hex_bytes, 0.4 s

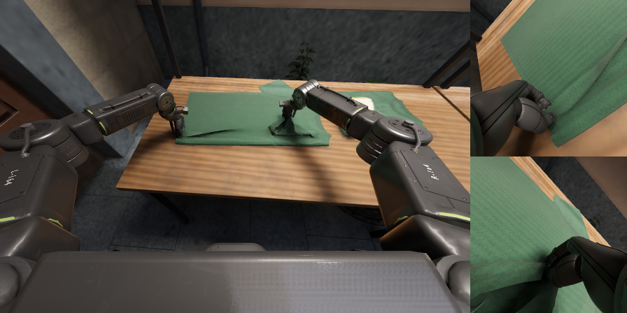R 239 518 563, 0 99 -13, 0 13 99, 0, tips 11 44 100, 18 50 105, 3 51 105, -10 44 102, -23 46 92. L -236 520 466, 0 92 -40, 0 -40 -92, 0, tips 14 -38 102, 16 -50 105, 4 -49 104, -10 -45 102, -24 -47 92. Base. Head 0 56. Camera 1363, 0 83 56, 100 0 0

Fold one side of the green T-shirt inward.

8038447F47427FC7FFDE07C96128F281391E87A7F98938428008628007FF84F8007FD7C27E49207FD7FFDC17C09E89038126E68727FC7628458007AB8018057AA800800800800800800
